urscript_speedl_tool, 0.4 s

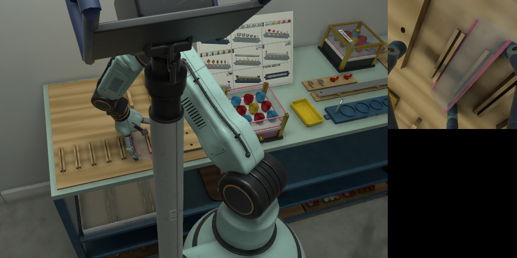R -113 989 805, 36 92 12, -88 38 -28, 132, tips 0 -74 146, 65 37 146, -64 37 147. Base. Camera 1030, 5 75 66, 100 -7 0

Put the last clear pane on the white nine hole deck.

speedl(in_tool([0.001, -0.013, -0.004, 0.00, 0.00, 0.00]), a=5)
rq_move(20)
set_thumb([0.000, 0.003, 0.000])
set_index([0.000, 0.000, 0.000])
set_middle([0.000, 0.000, 0.000])
set_base([0.000, 0.000, 0.000])
